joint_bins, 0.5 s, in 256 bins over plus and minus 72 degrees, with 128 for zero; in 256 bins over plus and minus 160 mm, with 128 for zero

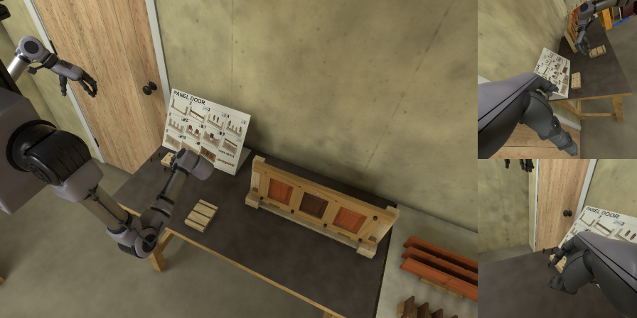R joints -1 19 107 67 -77 -27, 419 -189 160, -17 46 -87, 75 64 19, 13, tips 15 27 124, 22 66 126, 5 44 74, -11 40 66, -27 38 60. L joints 21 41 107 -107 96 143, 440 260 373, 0 1 -100, -50 87 1, 96, tips 15 12 123, 26 -105 124, 5 -106 125, -16 -106 122, -40 -102 103. Torso joints 730. Base. Camera -191 -777 1141, 60 29 -74, 45 -89 2

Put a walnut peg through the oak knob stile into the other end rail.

130 123 125 124 126 117 35 128 128 128 128 128 128 128 128 128 128 128 128 128 128 128 128 128 128 128 128 128 255 128 128 128 128 128 128 128 128 128 128 128 128 128 128 128 128 128 128 128
